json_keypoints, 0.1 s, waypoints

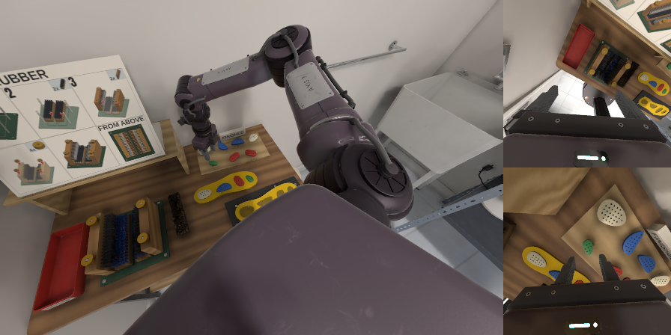R 544 -290 897, 0 0 -100, 41 -91 0, 45. L 523 232 1221, 0 0 -100, 0 -100 0, 110. Base. Head -49 54. Camera 104 -55 1448, 38 -44 -82, -75 -66 0
{"right": {"points": [544.0, -289.6, 1017.0, 530.3, -259.9, 897.0, 556.7, -319.6, 897.0]}, "left": {"points": [522.9, 232.4, 1340.8, 522.8, 167.4, 1220.8, 522.9, 297.4, 1220.8]}, "base": [0.0, 0.0, 0.000], "head": [-0.851, 0.951]}

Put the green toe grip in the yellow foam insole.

{"right": {"points": [553.1, -291.2, 971.7, 538.2, -262.1, 851.7, 567.9, -320.2, 851.7]}, "left": {"points": [523.0, 232.5, 1340.6, 522.9, 167.4, 1220.6, 522.9, 297.4, 1220.5]}, "base": [-0.1, -0.2, 0.000], "head": [-0.845, 0.949]}
